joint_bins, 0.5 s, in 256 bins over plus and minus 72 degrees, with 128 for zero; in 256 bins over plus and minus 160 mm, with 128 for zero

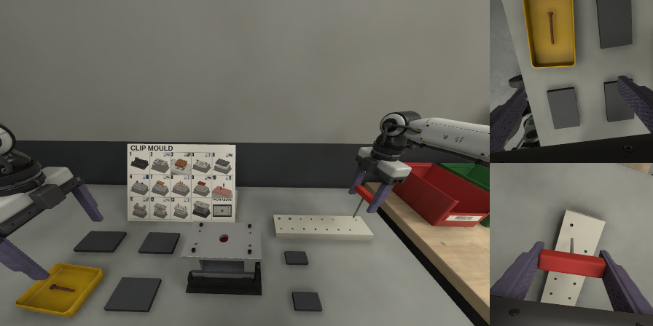R joints 106 47 -112 65 -76 86 -81, 562 -397 140, 0 0 -100, -99 -11 0, 75. L joints 102 77 -90 109 -83 100 -60, 395 397 177, 0 0 -100, 100 -4 0, 128. Torso joints 395. Base. Camera 160 -1 527, 86 -1 -51, -1 -100 0

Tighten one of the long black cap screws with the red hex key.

137 121 132 153 132 132 105 130 128 128 128 128 128 128 128 255 127 128 128 128
